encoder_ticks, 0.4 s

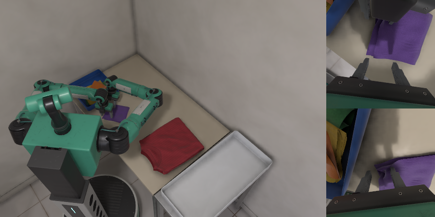R joints 77 22 -95 85 -83 79 67, 565 -40 21, -27 14 -95, -14 -99 -10, 49. L joints 75 14 -92 107 -106 89 -94, 452 -46 57, 0 0 -100, -13 -99 0, 60. Torso joints 640. Base. Camera -599 -552 1543, 61 7 -79, 11 -99 0
2927,2304,967,3010,1099,2951,2815,49,2905,2204,1000,3263,847,3056,978,60,640,0,0,2048

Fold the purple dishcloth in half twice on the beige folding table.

2923,2303,966,3009,1096,2948,2815,49,2905,2204,1001,3263,847,3056,977,60,640,0,0,2048
